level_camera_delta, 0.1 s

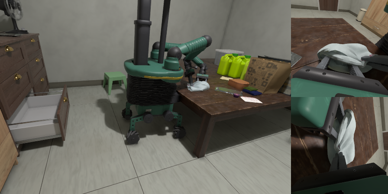R 478 472 1346, 17 81 -57, 23 -59 -77, 3. L 573 484 1336, -20 61 -77, -97 1 26, 60. Base. Camera 952, 3 42 91, 100 -7 0

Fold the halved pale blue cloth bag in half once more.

R499505502497500498497 L500502501501500500501 B500500500
